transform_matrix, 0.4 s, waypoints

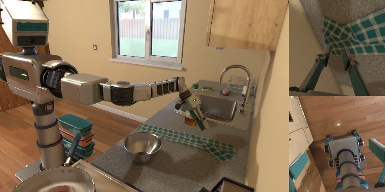R 419 17 1143, 0 0 -100, 0 -100 0, 144. L -300 943 1021, 2 62 -78, -52 -66 -54, 32. Camera 565 1110 1499, -79 -50 -35, -54 84 1
right matrix: 1.000 -0.001 -0.001 0.419 -0.001 -1.000 0.000 0.017 -0.001 0.000 -1.000 1.143; gripper: 0.144
left matrix: 0.856 -0.517 0.018 -0.300 -0.413 -0.663 0.625 0.943 -0.311 -0.542 -0.781 1.021; gripper: 0.032

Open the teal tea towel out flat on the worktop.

right matrix: 1.000 -0.001 -0.002 0.418 -0.001 -1.000 0.000 0.018 -0.002 0.000 -1.000 1.143
left matrix: 0.482 -0.876 0.029 -0.307 -0.785 -0.417 0.458 0.879 -0.388 -0.244 -0.889 1.012; gripper: 0.036
